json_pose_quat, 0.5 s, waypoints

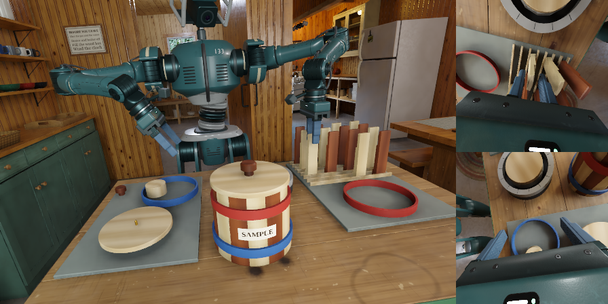R 441 -118 171, 0 55 -84, 100 1 0, 110. L 428 314 143, 0 0 -100, -100 -1 0, 28. Base. Camera 1155 -17 372, -95 7 -32, 10 99 -8
{"right": {"position": [0.441, -0.118, 0.171], "rotation": [0.202, -0.676, -0.680, -0.200], "gripper": 0.110}, "left": {"position": [0.428, 0.314, 0.143], "rotation": [0.002, 0.711, -0.703, 0.000], "gripper": 0.028}, "base": [0.000, 0.000, 0.000]}

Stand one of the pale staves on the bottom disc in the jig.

{"left": {"position": [0.429, 0.314, 0.137], "rotation": [0.001, 0.711, -0.703, 0.001], "gripper": 0.000}}
